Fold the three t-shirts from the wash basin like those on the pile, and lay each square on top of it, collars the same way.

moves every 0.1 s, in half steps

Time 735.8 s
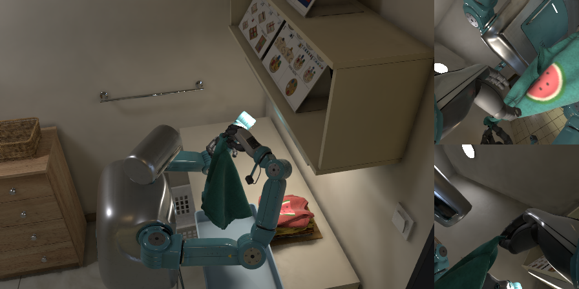C537 R503701526439541568472409530000t515541623i520556625m504554624e519762454 L500733543506500400600500506061t515491624i521415625m504414625e483787598

hold
hold
hold
hold
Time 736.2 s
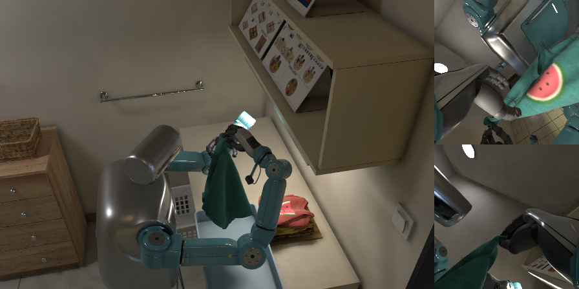C537 R503701526439541568472409530000t515541623i520556625m504554624e519762454 L500733543506500400600500506061t515491624i521415625m504414625e483787598

hold
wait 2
L502502488t500499500i500501500e500500506
L502504478t500498500i500502500m500503500
L501502471t500496500i500503500m500501500e501500497
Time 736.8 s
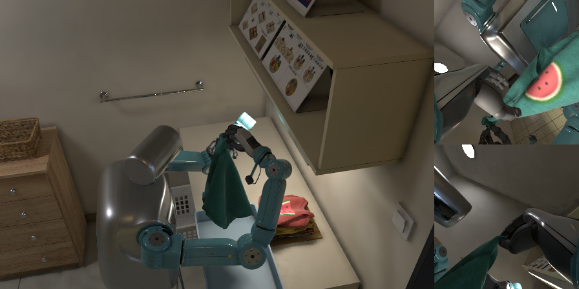C537 R503701526439541568472409530000t515541623i520556625m504554624e519762454 L500734541507500400600500507060t515491624i521416625m504415625e483787599

L501500471t500491500i500506500m500503500
L500502474t500499500i500501500m500501500e502498495
L502502473t500495500i500504500m500503500e502498499
L504502473t500501500i500501500
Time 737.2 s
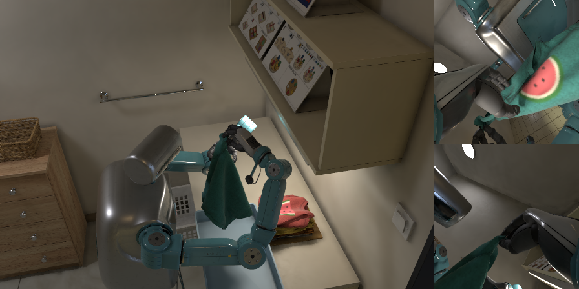C537 R503701526439541568472409530000t515541623i520556625m504554624e519762454 L500734535506500400600500506052t515486624i521420625m504417625e484786598

L504502473t500497500i500502500m500501500e503494501
L502500473t500491499i500506499m500503499
L501500476t500499500i500501500m500501500
L500500485t500496500i500503500m500503500
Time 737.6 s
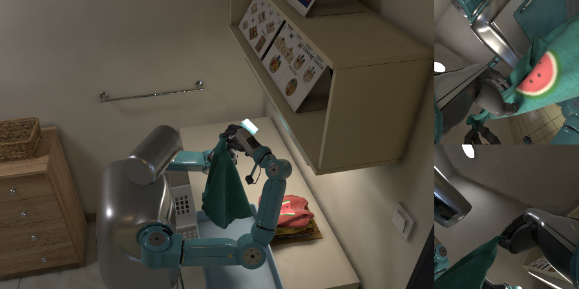C537 R503701526439541568472409530000t515541623i520556625m504554624e519762454 L501734529506500400600500506043t515480624i521424625m504420625e485785597

L500500494t500494499i500505500m500504500
Lt500495500i500504500m500503500
L500500500i500503500m500503500
Lm500502500
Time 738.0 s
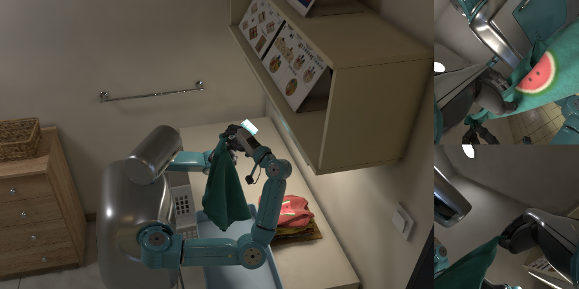C537 R503701526439541568472409530000t515541623i520556625m504554624e519762454 L501734528506500400600500506036t515476624i521428625m504423625e485786596

Li500501500m500502500
Li500501500m500502500
Li500501500
hold
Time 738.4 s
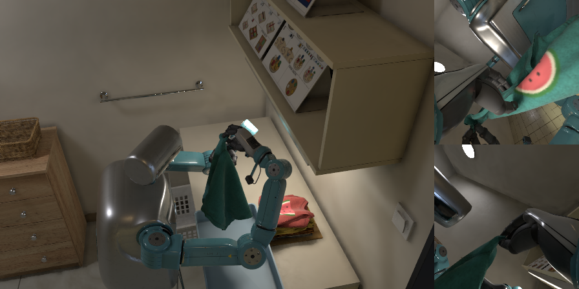C537 R503701526439541568472409530000t515541623i520556625m504554624e519762454 L501734528506500400600500506034t515476624i521429625m504426625e485785596

Lm500501500
hold
Lt500501500
hold
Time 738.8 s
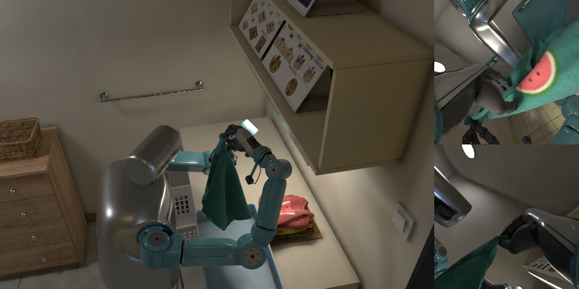C537 R503701526439541568472409530000t515541623i520556625m504554624e519762454 L501734528506500400600500506033t515476624i521429625m504427625e485785596

hold
hold
hold
hold
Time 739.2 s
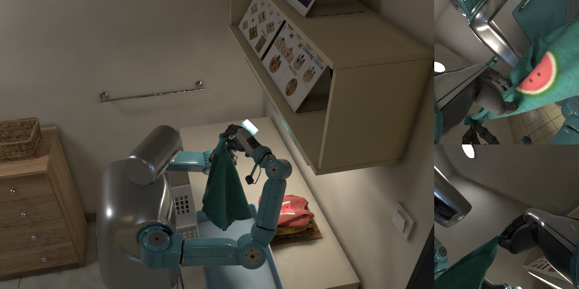C537 R503701526439541568472409530000t515541623i520556625m504554624e519762454 L501734528506500400600500506034t515477624i521429625m504427625e485785596

hold
hold
hold
hold
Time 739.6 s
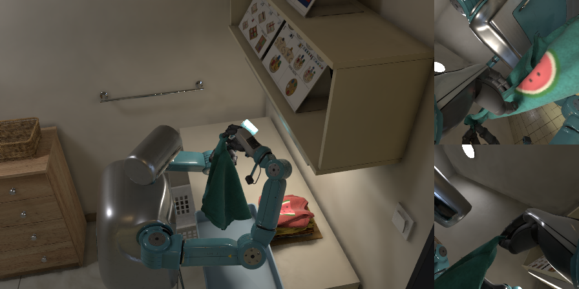C537 R503701526439541568472409530000t515541623i520556625m504554624e519762454 L501734528506500400600500506034t515477624i521429625m504427625e485785596

hold
hold
hold
hold
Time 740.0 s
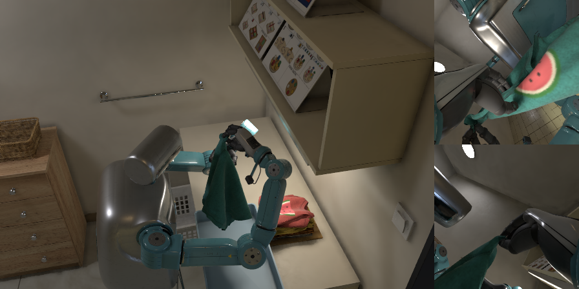C537 R503701526439541568472409530000t515541623i520556625m504554624e519762454 L501734528506500400600500506034t515477624i521429625m504427625e485785596

hold
hold
hold
Lt500497500i500502500m500501500
Lt500493499i500504500m500502500
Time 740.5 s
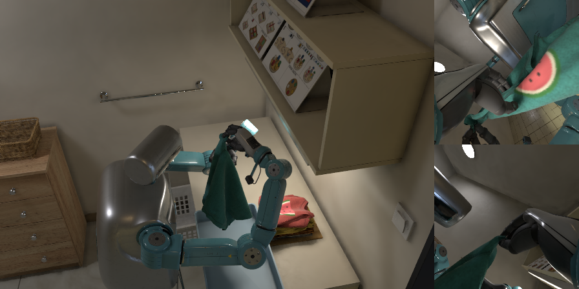C537 R503701526439541568472409530000t515541623i520556625m504554624e519762454 L501734528506500400600500506034t515477624i521429625m504427625e485785596

L502500499t501489498i500507499m500504499
L501500497t501485496i500510498m500506499
Lt501487497i500509498m500506499
Lt501491497i500507498m500505499
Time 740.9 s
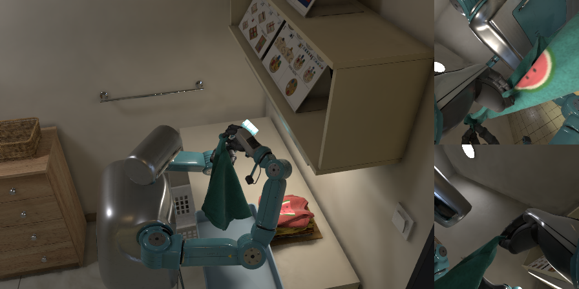C537 R503701526439541568472409530000t515541623i520556625m504554624e519762454 L501734528506500400600500506009t516461621i521440623m504433624e485785596

L499500498t500494499i500505499m500504500
Lt500496499i500504499m500503500
L501498497t500496499m500503500
Lt500495499i499505499m500503500
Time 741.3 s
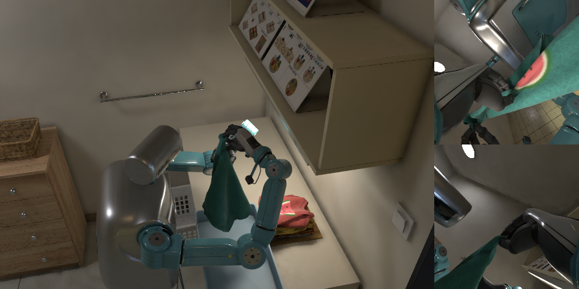C537 R503701526439541568472409530000t515541623i520556625m504554624e519762454 L501734528506500400600500506005t516459621i521441623m504437624e485785596

hold
Lt500494499i500506499m500503500
L499500498i500507498m500503499
Lt501493498i500508498m500503499
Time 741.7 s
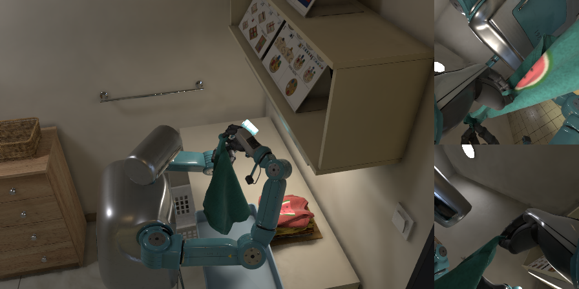C537 R503701526439541568472409530000t515541623i520556625m504554624e519762454 L501734527506500400600500506003t516459622i521442624m504440624e485785596

Lt500492497m500503499
hold
Li500509497
Lm500503499
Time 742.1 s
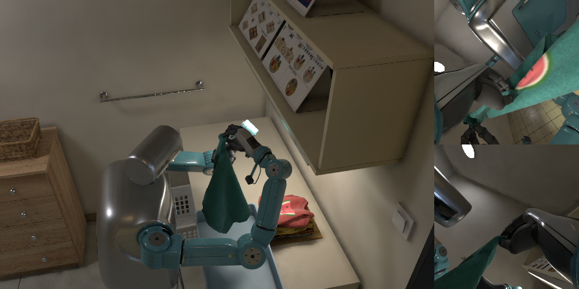C537 R503701526439541568472409530000t515541623i520556625m504554624e519762454 L501734527506500400600500506002t516459622i521442624m504441624e485785596

Lt500491497
hold
Li499509497
hold
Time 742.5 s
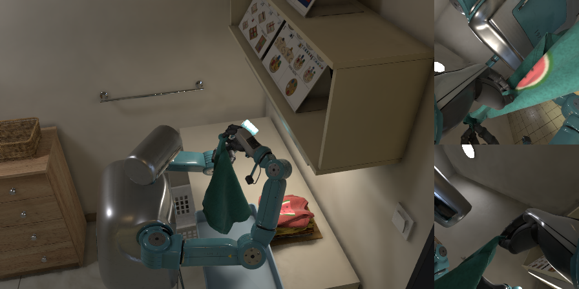C537 R503701526439541568472409530000t515541623i520556625m504554624e519762454 L501734527506500400600500506002t517459622i522442625m504441624e485785596

hold
Lt500490497
hold
L500500500499500503500m500503499
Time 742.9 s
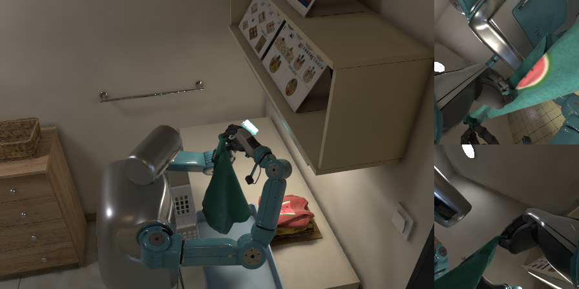C537 R503701526439541568472409530000t515541623i520556625m504554624e519762454 L501734527506500400600500506002t517458622i521442625m504441624e485785596

R508506499500506500500 L500498504499498513500t500490496i499510496
R514510498500512500500 L499496507498496522500i499511496m500504499
R516512498500516500500 L499494509497494525500
R514512498500516500500 L499494509495494526500
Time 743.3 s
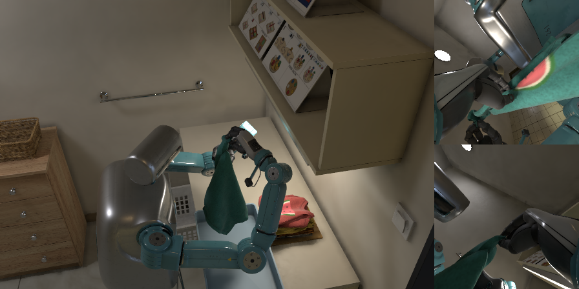C537 R506703526446541573475409533000t515541623i520556625m504554624e519763451 L501733529510500400598515510002t516459622i521442625m504442624e484788597

R516512498500514500500 L497494510496494527500
R516512498500514500500 L499494509498496527500t501489496e485514517
R514512498500516500500 L499492509498496527500
R514512498500516500500 L499492509498494527500
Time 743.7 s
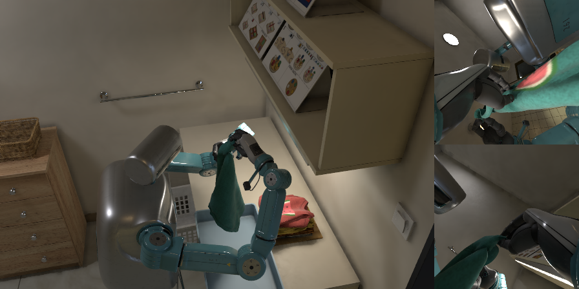C537 R509705525454541579479409535000t515541623i520556625m504554624e519766447 L501731531513501401593535513002t516459623i521442625m504442624e481791600

R514512498500514500500 L497492510497494525500
R515512500500514500500 L499494509495496526500
R514512498500514500500 L499494509496496527500
R516512498500516500500 L501492508498494527500
